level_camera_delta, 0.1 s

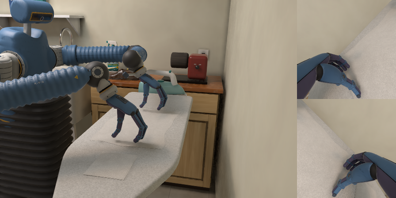R -74 389 851, -2 100 1, 97 2 -24, 70, tips 15 -1 143, 23 83 142, 6 84 142, -10 85 137. L 14 389 1184, -2 100 0, -97 -2 24, 70, tips 15 2 142, 23 -84 142, 6 -84 142, -11 -85 137. Camera 1294, 0 29 96, 100 -2 0

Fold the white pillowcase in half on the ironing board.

R501509500500500500501t499499500i500500500m500500500r500500500 L499510501500500500501t500500500r500500500
